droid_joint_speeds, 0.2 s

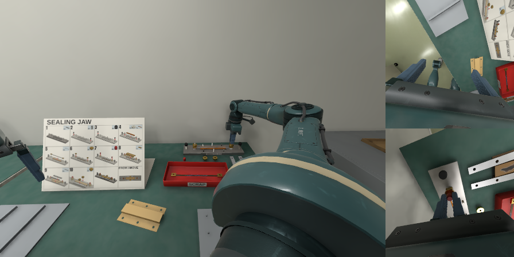R joints 27 96 -41 65 101 -81 115, 300 -701 900, -1 0 -100, -59 81 0, 14. L joints 113 17 -92 79 -69 98 -117, 478 44 1088, 0 0 -100, 0 -100 0, 110. Torso joints 354. Base. Head -51 28. Camera 86 -71 1310, 55 -69 -47, -78 -63 0

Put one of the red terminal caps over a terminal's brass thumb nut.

[-0.02, -0.03, -0.05, -0.01, 0.01, 0.07, 0.00, 0.93, 0.00, 0.00, 0.00, -0.01, 0.00, 0.00, 0.00, 0.00, 0.000, 0.000, 0.000, 0.00, 0.00, 0.00]
